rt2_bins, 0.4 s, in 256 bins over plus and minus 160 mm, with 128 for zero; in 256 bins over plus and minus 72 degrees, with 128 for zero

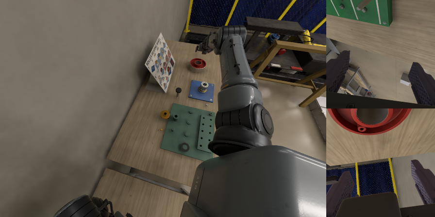R 245 -1020 1036, 19 -68 -71, 96 26 0, 94. L 200 189 1071, -53 37 -76, -15 -93 -35, 94. Base. Head -66 60. Camera 187 -61 1602, 20 -45 -87, -91 -41 0

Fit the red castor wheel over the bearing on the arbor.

0 128 128 99 128 128 128 0 128 128 99 128 128 128 0 128 128 128 128 128
